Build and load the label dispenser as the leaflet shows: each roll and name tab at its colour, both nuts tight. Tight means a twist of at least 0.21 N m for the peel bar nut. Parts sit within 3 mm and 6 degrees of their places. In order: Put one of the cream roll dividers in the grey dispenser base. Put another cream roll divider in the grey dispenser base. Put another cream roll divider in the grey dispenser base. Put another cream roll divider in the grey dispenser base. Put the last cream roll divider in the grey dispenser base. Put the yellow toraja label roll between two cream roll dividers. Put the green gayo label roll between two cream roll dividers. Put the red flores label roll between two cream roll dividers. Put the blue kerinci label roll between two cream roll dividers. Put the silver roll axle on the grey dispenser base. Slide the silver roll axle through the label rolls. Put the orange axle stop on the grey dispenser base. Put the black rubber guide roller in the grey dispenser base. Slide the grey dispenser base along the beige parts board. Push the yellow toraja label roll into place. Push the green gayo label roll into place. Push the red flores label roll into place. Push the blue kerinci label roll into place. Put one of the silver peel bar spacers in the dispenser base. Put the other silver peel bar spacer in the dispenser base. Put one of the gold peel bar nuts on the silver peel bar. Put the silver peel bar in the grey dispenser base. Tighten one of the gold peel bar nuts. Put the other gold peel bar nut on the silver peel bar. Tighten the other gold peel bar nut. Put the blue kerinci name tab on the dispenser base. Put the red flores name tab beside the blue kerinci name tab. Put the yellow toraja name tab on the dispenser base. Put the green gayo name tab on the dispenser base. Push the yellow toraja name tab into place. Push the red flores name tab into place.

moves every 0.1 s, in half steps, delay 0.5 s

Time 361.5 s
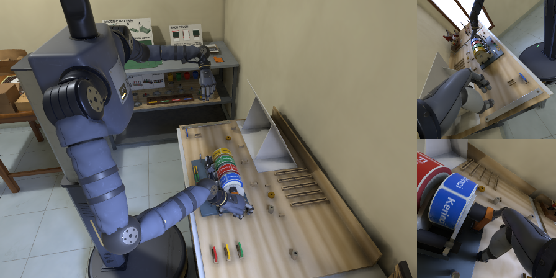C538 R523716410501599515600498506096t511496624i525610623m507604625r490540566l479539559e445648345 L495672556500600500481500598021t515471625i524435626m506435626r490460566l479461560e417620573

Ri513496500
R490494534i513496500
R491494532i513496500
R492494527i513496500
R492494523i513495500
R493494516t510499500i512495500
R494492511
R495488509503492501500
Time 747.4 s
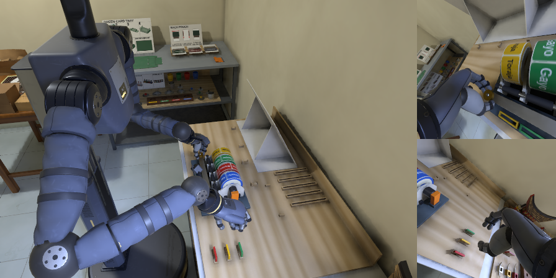C538 R515676368500600500598500518036t515521624i523572625m506573625r490540566l478539560e426625317 L490705481500600500450500413022t515475624i524437625m507438626r490460566l479461559e413664509

L509502501t506473489i496518494m500508497r500500497l500500498
L512502502499504498500r500500497l500500498
L513502501500508500500t506474489i496521493m501507497l500499498
L514502498500510500500t508474488i497522492m501504498r499499498l500499498
L515502494497510499500t509477490i497521493m500505498l500499498e508498514
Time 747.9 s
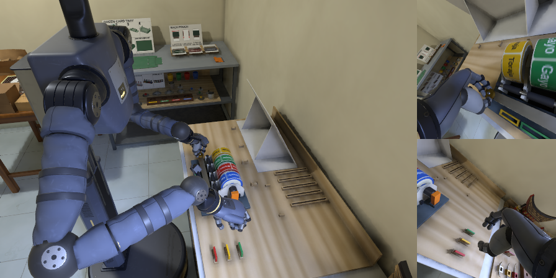C538 R515676369500600500598500518036t515521624i523572625m506573625r490540566l478539560e426625317 L488704481500600500450500413006t512464622i524438625m505448621r490460562l479460556e413664509

L511502491497510499500i497519493m499506497
L511502489499512498500t509476489r500499499l500499499
L510502487497512499500t510475488i496519492m500508496
R503502497 L509502485497512499500t510478489i496518493m500511495r500498499
L506500482498512501500t509479490
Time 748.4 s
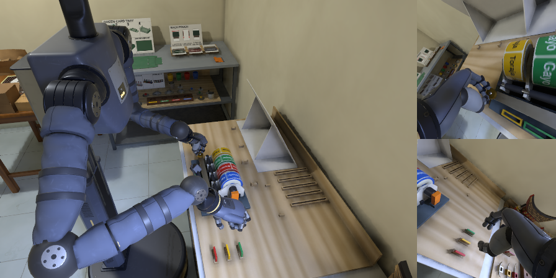C538 R515676369500600500598500518036t515521624i523572625m506573625r490540566l478539560e426625317 L488704482500600501447500415000t509459621i524440625m506452621r490460558l479459553e412663511

L505500481498512501500m499513494
L505500481497512499500
L505500481497512499500t509479489i494516493m502513493
L504502479496512500500t509478489m499514492
L504502479496512502500i494517493
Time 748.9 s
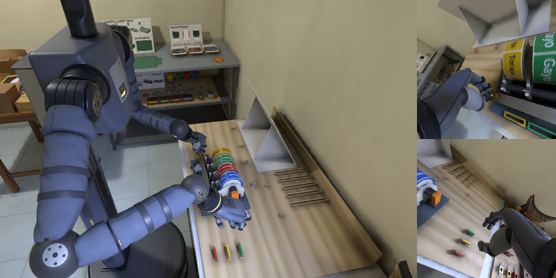C538 R515676369500600500598500518036t515521624i523572625m506573625r490540566l478539560e426625317 L489704483500600501440501420000t509454620i524446625m506449623r490458556l478458551e412663515

hold
Lm499517491
hold
L498502473
hold
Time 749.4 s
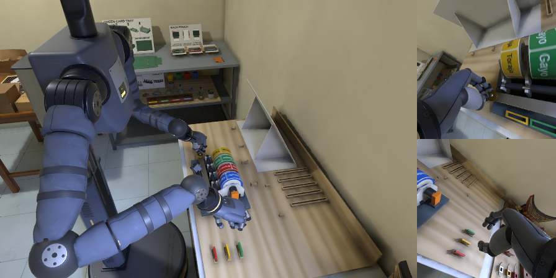C538 R515676369500600500598500518036t515521624i523572625m506573625r490540566l478539560e426625317 L489704483501600501434501425000t509452620i525447625m505449624r490457556l478458551e412662518

hold
L498502479
L498500486
L499496487
L499490487t508480489
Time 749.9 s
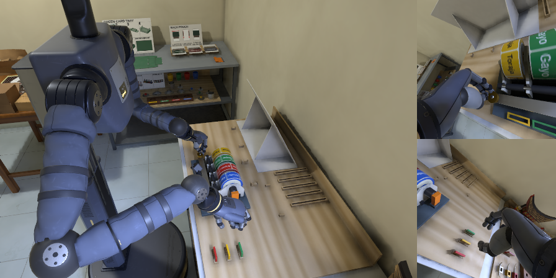C538 R515676369500600500598500518036t515521624i523572625m506573625r490540566l478539560e426625317 L490704484500600501432501427000t510450620i527450624m506448625r490457556l478458551e412662519

L497484488
L495482489
L495482489
L494486492i494510495
Li495508496
hold
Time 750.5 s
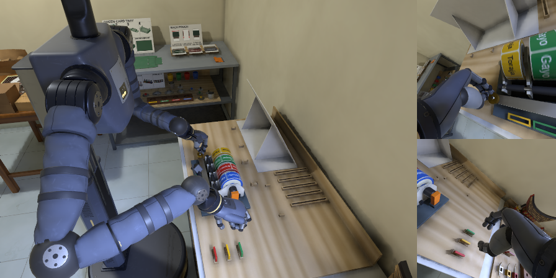C538 R515676369500600500598500517036t515521624i523572625m506573625r490540566l478539560e426625317 L490703484500600501431500427000t511451620i526452624m506448625r490457556l478458551e412662519

Lt504480489
Li496510495
hold
Li496509495
Li495508496
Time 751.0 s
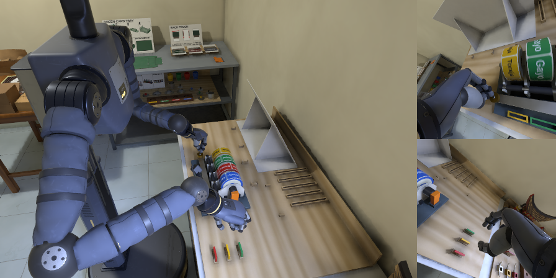C538 R515676368500600500598500517036t515521624i523572625m506573625r490540566l478539560e426625317 L490700483500600500431500428000t515450620i524455623m505451624r490457556l478458551e413662519

Lt503482490i496507496m499512493
R500500500 L500500500500496500500t502496497i498498500m500500498r500502502l500501501
L499500498500492500500t500518503i502481503m501488501r500501504l501502506
L500500494500484500500t499530505i500475503m501476503r500502509l501502507
L499500492500478500500t500530505i500475502m501480502
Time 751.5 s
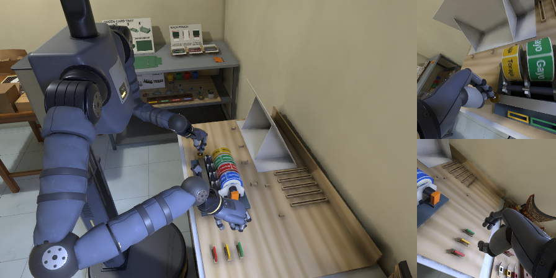C538 R515676368500600500598500517036t515521624i523572625m506573625r490540566l478539560e426625317 L490700483500600500431500428000t515450620i525456623m505452623r490457556l478458551e412662519

L501500491500476500500t500520502i499485500m500484501l500501503
L499500492500478500500r500500502
L500500494502484499500l500500501
L498498496500490500500
L499498498501494502500
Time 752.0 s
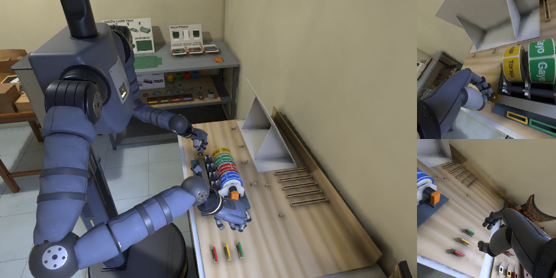C538 R515676368500600500598500518036t515521624i523572625m506573625r490540566l478539560e426625317 L490700482500600500436500423006t515461622i525440625m506441624r490459560l479460556e413662516

hold
L500500500500500500500
hold
hold
L500502500
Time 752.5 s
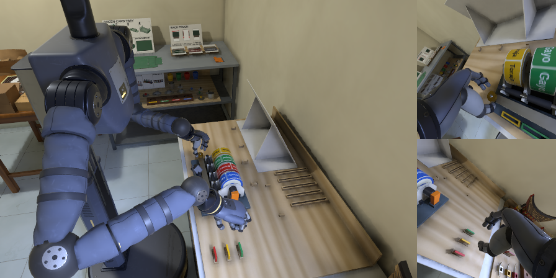C538 R515676368500600500598500518036t515521624i523572625m506573625r490540566l478539560e426625317 L490700480500600500449500414041t515481624i524425625m506425625r490459566l479461559e414664509

L500506500
L502510499
L504510498
L504510498
L503510501
L501510502
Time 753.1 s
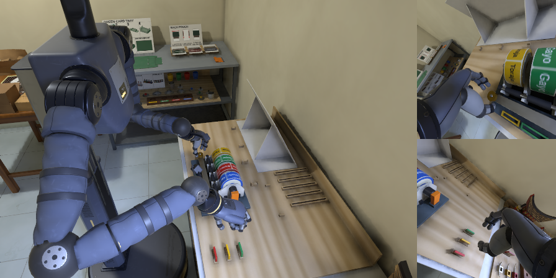C538 R515676368500600500598500518036t515521624i523572625m506573625r490540566l478539560e426625317 L489700480500600500450500413041t515481624i524425625m506425625r490459566l479461559e414664508

L499508503
L498506501
L499504498
hold
L500502500
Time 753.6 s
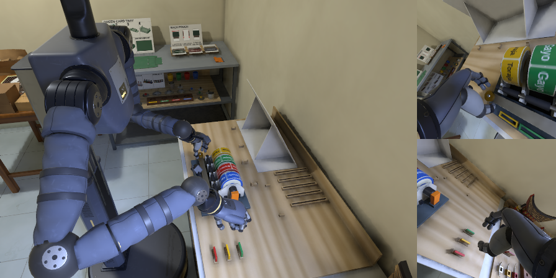C538 R515676368500600500598500518036t515521624i523572625m506573625r490540566l478539560e426625317 L490702480500600500450500413041t515481624i524425625m506425625r490459566l479461559e414664508

hold
hold
hold
Lt500494500i500505500m500505500
hold
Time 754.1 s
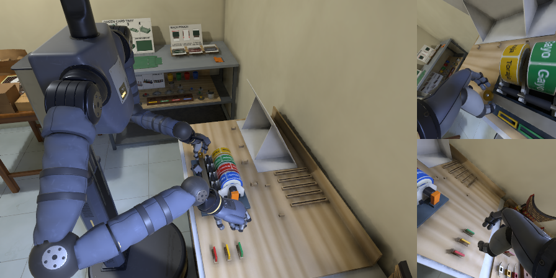C538 R515676368500600500598500518036t515521624i523572625m506573625r490540566l478539560e426625317 L490704480500600500450500413041t515481624i524425625m506425625r490459566l479461559e414664508

Li500505500m500505500
Lt500496500i500506500m500505500
Lt500496500i500505500m500505500
Li500506500m500505500
Lt500501500i500506500m500505500
Li500506500m500505500
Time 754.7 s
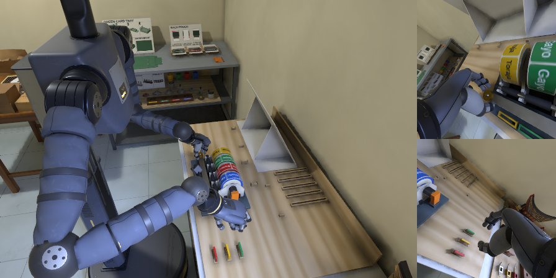C538 R515676368500600500598500518036t515521624i523572625m506573625r490540566l478539560e426625317 L490704480500600500450500413032t515476624i524429626m506429625r490459566l479461559e414664508

Lt500497499i500501499m500501499
Lt501491498i499502498m500502498r500500499l500500499
Lt501486497i499504498m500504498r500500497l500500497
Lt501486497i499506499m500505498
Lm500506498r500500497l501500497
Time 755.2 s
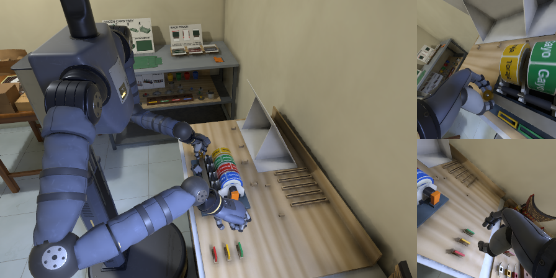C538 R515676368500600500598500518036t515521624i523572625m506573625r490540566l478539560e426625317 L490704480500600500450500413024t515475624i524437626m506436626r490459566l479461559e414664508

Li499506498r500500497l501499498
Ll500499498
Lr500500497l500500498
Ll500500498
Lr500499497l500500498
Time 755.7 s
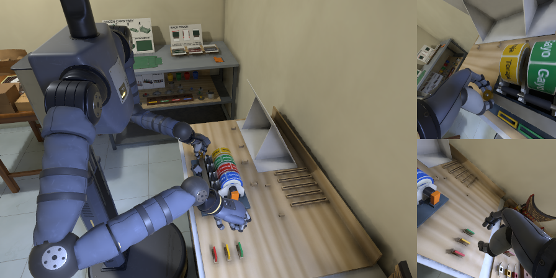C538 R515676368500600500598500518036t515521624i523572625m506573625r490540566l478539560e426625317 L490704480500600500450500413021t515472624i524437626m506436625r490459563l479461557e414664508

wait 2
Lt502485496i498507498m499507497r500499499l500499499
L499498503t503475492i498512496m499512495
Lt504472489i498514495m499513494r500499499
Lt504471489i498515495m500513494l500499499
Lt504471489r500499499
L501498502
Li496514495m499513495
hold
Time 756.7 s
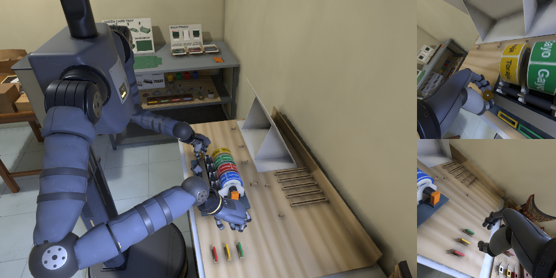C538 R515676368500600500598500518036t515521624i523572625m506573625r490540566l478539560e426625317 L490704480500600500450500413019t515472624i524438625m506437625r490458557l479459552e413664508

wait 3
L499498503500504500500
L499498503500508500500
L499498503500508500500
L499498503500508500500
L499496503500510500500e503498518
L499496503500510500500
L501498502500508500500
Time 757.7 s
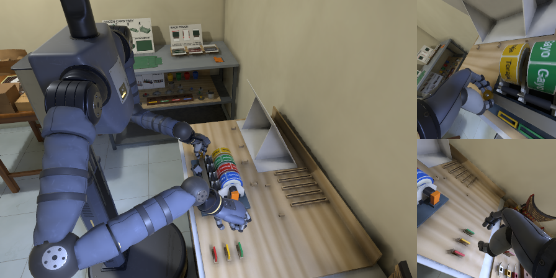C538 R515677368500600500598500518036t515521624i523572625m506573625r490540566l478539560e426625317 L490704480500600500449500414019t515471624i524438625m505438625r490457556l478458551e413664508

L501498502500508500500
L501498502500510500500
L501498502499510498500t501471489
L500498500499510498500
L500496500500510500500
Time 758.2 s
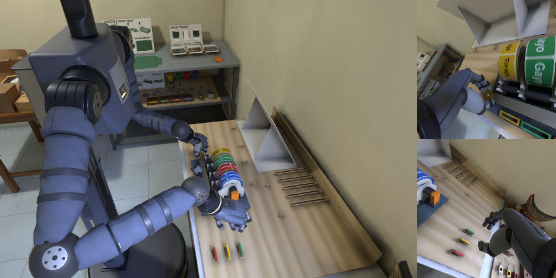C538 R515677368500600500598500518036t515521624i523572625m506573625r490540566l478539560e426625317 L490704480499600500442500419018t516471624i524438625m505438625r490457556l478458551e413663512

Lt499471489m501511495
hold
hold
L500498500t497471489
hold
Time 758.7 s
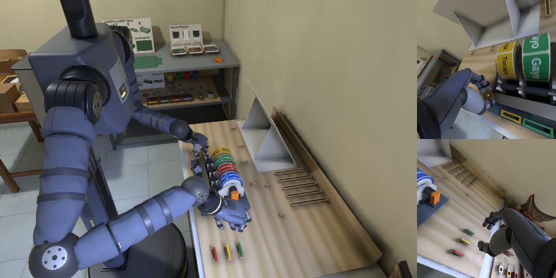C538 R515676368500600500598500518036t515521624i523572625m506573625r490540566l478539560e426625317 L490704480500600500435500424018t518471624i524438625m505439625r490457556l478458551e413663515

hold
L500498500500504500500
L503498501500506500500
L502498499500508500500
L500498500500508500500
L502498499499508498500
L502498499500508500500t497472489
